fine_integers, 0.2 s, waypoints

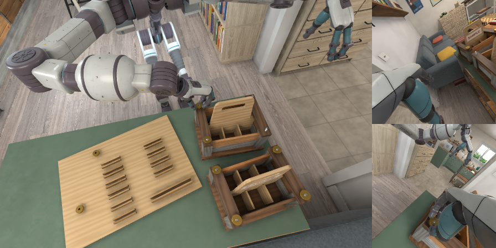R 670 4 912, -1 2 -100, 0 100 2, 17, tips 18 38 153, 34 74 154, 9 77 154. L 680 498 1045, 0 0 -100, -100 -1 0, 119, tips 21 14 152, 30 -130 154, 6 -130 154. Camera 1088 -155 1523, -49 11 -86, 34 94 -7
67029,375,91204,47,-31309,-271,1710,1820,3782,15297,3404,7396,15401,864,7667,15402,68002,49803,104548,-22239,22116,23,11900,2144,1351,15194,2989,-12961,15359,580,-13012,15448

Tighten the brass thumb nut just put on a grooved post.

66609,544,91505,-4443,-30983,-560,211,2620,6582,14397,3104,6196,15001,764,6267,14802,67944,49844,104584,-22234,22107,30,11900,2144,1351,15195,2989,-12959,15360,580,-13011,15448
